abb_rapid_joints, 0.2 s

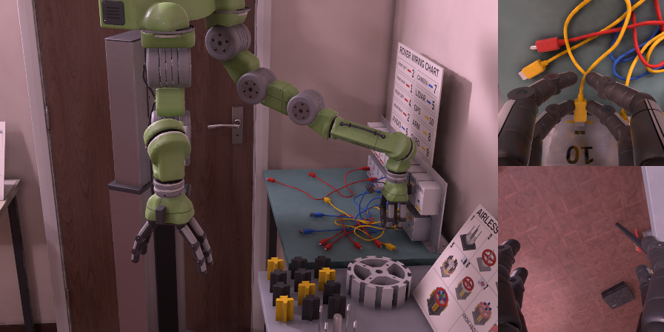R joints 63 4 78 35 108 162 41, 297 -618 265, 0 0 -100, 100 7 0, 126, tips 18 -74 147, 18 74 147, -18 74 147, -18 -74 147. L joints -5 38 24 19 31 -98 -29, 641 148 47, -1 -1 -100, -44 90 0, 7, tips 19 12 146, 18 -12 147, -18 -13 147, -18 13 147. Torso joints 817. Base. Camera 847 -1629 918, -33 87 -37, 93 36 1
T_ROB_R: MoveAbsJ [63.0,4.1,78.2,35.2,107.8,161.8,40.7], vmax, fine, tool0;
T_ROB_R: g_MoveTo 126.1;
T_ROB_R: Set_thumb [18.4,-73.8,146.7];
T_ROB_R: Set_index [18.4,73.7,146.7];
T_ROB_R: Set_middle [-18.4,73.7,146.7];
T_ROB_R: Set_ring [-18.4,-73.7,146.7];
T_ROB_L: MoveAbsJ [-4.6,37.6,24.5,19.1,30.8,-98.2,-29.3], vmax, fine, tool0;
T_ROB_L: g_MoveTo 7.2;
T_ROB_L: Set_thumb [18.6,11.6,146.3];
T_ROB_L: Set_index [18.4,-11.6,146.7];
T_ROB_L: Set_middle [-18.4,-13.2,146.9];
T_ROB_L: Set_ring [-18.4,12.9,146.9];
Set_torso [817.2];
Set_base [0.0,0.0,0.0];

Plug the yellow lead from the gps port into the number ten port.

T_ROB_L: MoveAbsJ [-4.3,39.2,22.9,18.5,30.6,-97.4,-29.7], vmax, fine, tool0;
T_ROB_L: g_MoveTo 7.1;
T_ROB_L: Set_thumb [18.6,11.3,146.3];
T_ROB_L: Set_index [18.4,-11.1,146.4];
T_ROB_L: Set_middle [-18.4,10.8,135.9];
T_ROB_L: Set_ring [-18.4,-9.1,135.9];
Set_base [-0.1,0.0,0.0];
